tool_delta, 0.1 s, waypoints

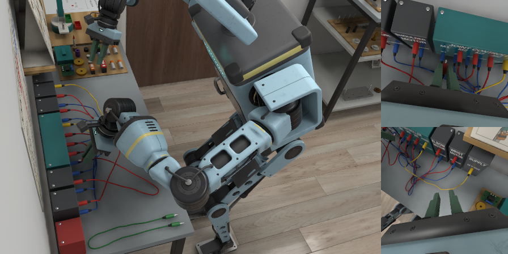R -217 929 1168, -24 86 -45, -88 0 48, 23. L -191 1020 802, -46 87 -17, -30 3 95, 11. Base. Camera 1110, 9 72 69, 99 -13 0

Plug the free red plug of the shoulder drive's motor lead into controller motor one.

R500499499500500500500 L500498507502500497489 B500500500
